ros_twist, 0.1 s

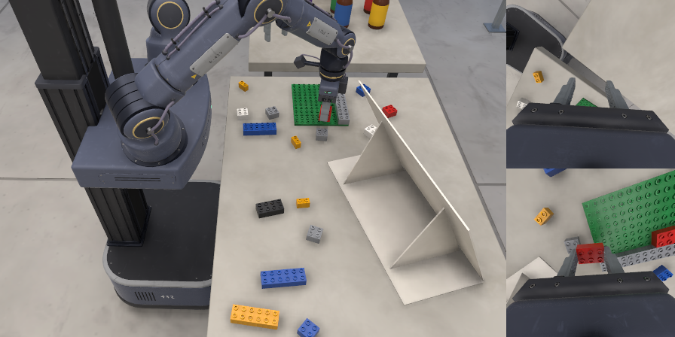R 505 31 65, -1 0 -100, 20 98 0, 46. L 366 336 122, 0 0 -100, 82 57 0, 55. Base. Camera 328 -894 851, -2 67 -75, 100 3 0

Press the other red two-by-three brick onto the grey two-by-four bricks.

right_twist: {linear: {x: 0.058, y: 0.122, z: -0.040}, angular: {x: 0.06, y: -0.02, z: 0.51}}
right_gripper: {position: 0.036}
left_twist: {linear: {x: 0.000, y: 0.000, z: 0.000}, angular: {x: 0.00, y: 0.00, z: 0.00}}
left_gripper: {position: 0.055}
cmd_vel: {linear: {x: 0.000, y: 0.000}, angular: {z: 0.00}}
